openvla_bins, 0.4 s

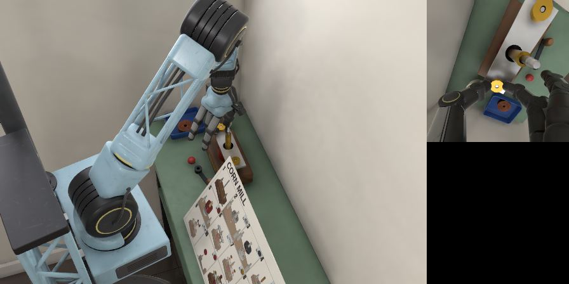R 25 -55 1818, 0 64 77, -74 52 -42, 22, tips 0 -26 174, 30 96 175, 0 20 176, -30 105 172. Camera 1482, -1 -64 -77

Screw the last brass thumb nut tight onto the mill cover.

128 128 128 128 163 172 12 128 128 128 128 128 128 128 128 128 128 125 129
